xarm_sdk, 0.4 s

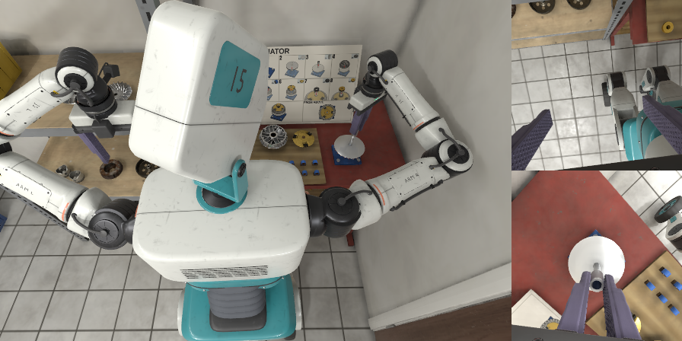R 439 -425 156, -1 0 -100, -58 81 0, 19. L 231 240 331, 0 0 -100, 0 -100 0, 128. Base. Camera -215 -67 912, 55 0 -83, -4 -100 -2
right.set_servo_cartesian([438.9, -424.9, 155.7, 179.8, -0.2, -144.3])
right.set_gripper_position(124)
left.set_servo_cartesian([231.2, 240.3, 331.3, 180.0, 0.0, 0.0])
left.set_gripper_position(850)
base.move(0.0, 0.0, 0.0)

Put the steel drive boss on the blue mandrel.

right.set_servo_cartesian([440.2, -424.7, 124.8, 179.9, -0.1, -144.3])
right.set_gripper_position(0)
left.set_servo_cartesian([231.1, 240.4, 331.3, 180.0, 0.0, 0.0])
base.move(0.0, 0.1, 0.0)
